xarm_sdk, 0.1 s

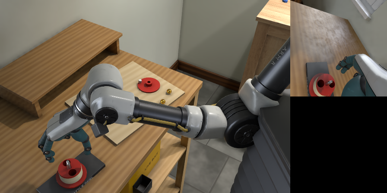R 558 -183 925, 0 0 -100, 100 5 0, 71, tips 15 4 125, 24 90 126, 6 90 126, -10 40 66, -21 39 59. Camera 433 301 1548, -9 -73 -68, -99 12 1
arm.set_servo_cartesian([558.0, -182.7, 925.1, 179.7, -0.1, 92.6])
arm.set_gripper_position(631)
arm.move_thumb(15.2, 3.6, 124.6)
arm.move_index(24.1, 89.9, 125.6)
arm.move_middle(5.9, 89.9, 125.6)
arm.move_ring(-9.8, 40.2, 65.7)
arm.move_little(-21.3, 39.1, 59.4)

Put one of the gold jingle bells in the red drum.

arm.set_servo_cartesian([554.0, -185.4, 927.8, 179.9, -0.2, 92.6])
arm.set_gripper_position(629)
arm.move_index(24.1, 90.8, 125.5)
arm.move_middle(5.9, 89.8, 125.6)
arm.move_ring(-9.9, 39.8, 65.2)
arm.move_little(-21.2, 39.1, 59.0)
